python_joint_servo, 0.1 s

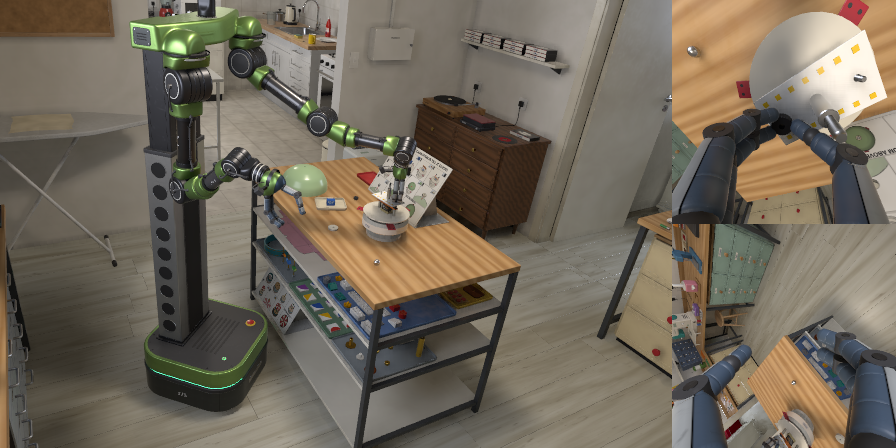R joints 27 -10 141 26 -55 154, 504 -362 327, 62 -12 -78, -78 -1 -62, 72, tips 0 -45 145, 12 44 147, -12 44 147. L joints -3 55 34 -34 -100 -74, 739 238 187, 2 -7 -100, -26 96 -7, 13, tips 0 16 144, 12 -14 146, -12 -15 146. Torso joints 719. Base. Camera 1010 -1755 1093, -22 86 -47, 95 29 9
right.servo_j([0.465, -0.182, 2.453, 0.455, -0.959, 2.693])
right.gripper.move(0.072)
right.move_thumb(0.000, -0.045, 0.145)
right.move_index(0.012, 0.044, 0.147)
right.move_middle(-0.012, 0.044, 0.147)
left.servo_j([-0.053, 0.968, 0.586, -0.602, -1.740, -1.300])
left.gripper.move(0.013)
left.move_thumb(0.000, 0.016, 0.144)
left.move_index(0.012, -0.014, 0.146)
left.move_middle(-0.012, -0.015, 0.146)
torso.move(0.719)
base.move(0.000, 0.000, 0.000)

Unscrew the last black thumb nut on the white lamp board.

right.servo_j([0.464, -0.182, 2.452, 0.454, -0.959, 2.694])
right.gripper.move(0.073)
right.move_middle(-0.012, 0.045, 0.147)
left.servo_j([-0.054, 0.965, 0.592, -0.607, -1.729, -1.323])
left.gripper.move(0.000)
left.move_thumb(0.000, 0.015, 0.144)
left.move_index(0.012, -0.014, 0.145)
left.move_middle(-0.012, -0.014, 0.146)
